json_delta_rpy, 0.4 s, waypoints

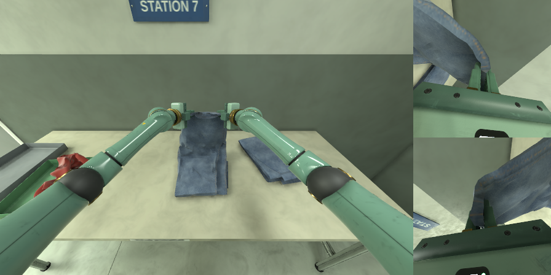R 752 -64 1132, 83 46 -30, -34 0 -94, 8. L 751 75 1134, 84 -46 -30, 34 0 94, 8. Base. Head 0 37. Camera 133 0 1452, 80 0 -60, 0 -100 0

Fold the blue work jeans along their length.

{"right": {"position": {"x": -45.3, "y": 0.5, "z": -29.2}, "rotation": {"roll": 0.4, "pitch": 1.4, "yaw": 0.2}, "grip": 0.04}, "left": {"position": {"x": -46.6, "y": 1.5, "z": -29.2}, "rotation": {"roll": -0.4, "pitch": 1.7, "yaw": -0.4}, "grip": 0.06}, "base": {"forward": 0.1, "left": 0.0, "turn_left": 0.0}, "head": {"pan": -0.1, "tilt": 0.1}}
